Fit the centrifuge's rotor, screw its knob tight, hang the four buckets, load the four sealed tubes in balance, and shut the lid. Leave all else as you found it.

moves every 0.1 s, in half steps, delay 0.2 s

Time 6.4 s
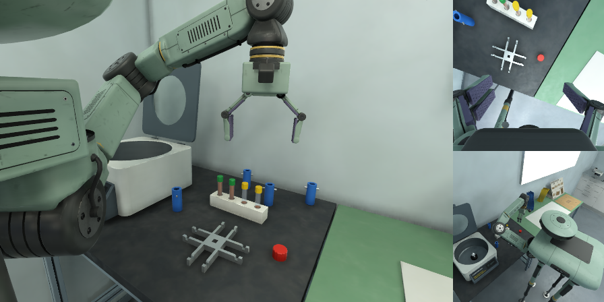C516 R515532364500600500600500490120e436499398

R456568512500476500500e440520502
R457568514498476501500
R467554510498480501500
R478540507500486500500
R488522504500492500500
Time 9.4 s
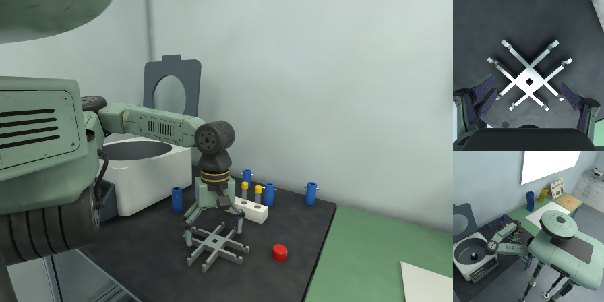C516 R494590369500600500596500529113e410522402

R498514501
hold
hold
hold
R500502500500502500460
R498504501500502500460
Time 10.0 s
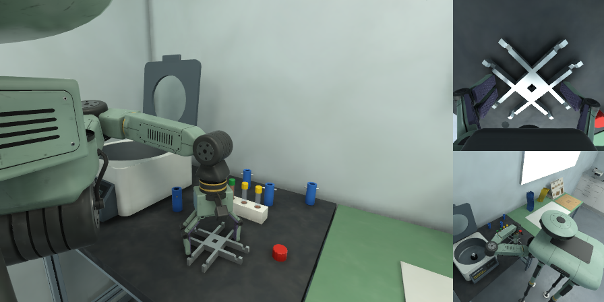C516 R493594369500600500596500529113e410524402

R498504501500500500460
R500502500500498500460
R500500500500500500460
R500500500500500500490
R500500500500500500490
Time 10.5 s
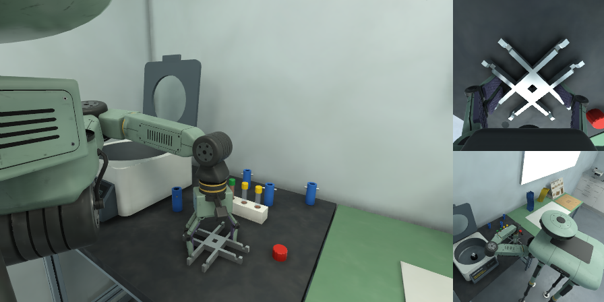C516 R493594369500600500596500529097e409524402

R500500500500500500490
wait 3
R500486500
R500470500
R500450500
R498436501
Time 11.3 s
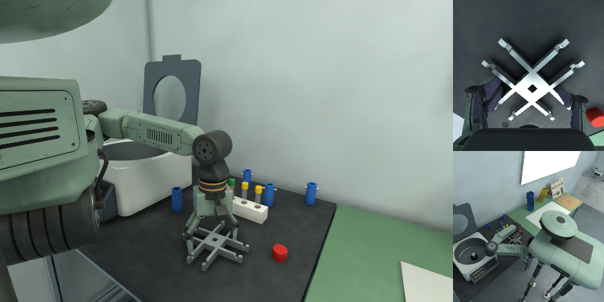C516 R493590369500600500596500528097e409523402

R495430504
R489428509
R484434512
R482438516
R482438522
